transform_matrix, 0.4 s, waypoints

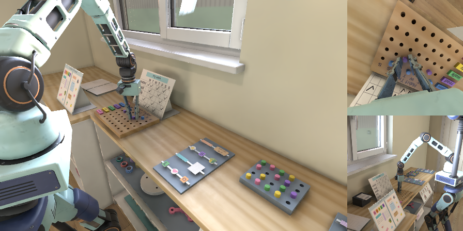R 345 424 804, 0 1 -100, -89 46 0, 24. Base. Camera 204 -481 1281, 33 82 -48, 92 -38 -2
matrix: -0.460 -0.888 0.002 0.345 -0.888 0.460 0.010 0.424 -0.010 0.003 -1.000 0.804; gripper: 0.024
base: 0.000 0.000 0.000

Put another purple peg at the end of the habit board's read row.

matrix: -0.470 -0.883 0.002 0.351 -0.883 0.470 0.008 0.415 -0.008 0.002 -1.000 0.836
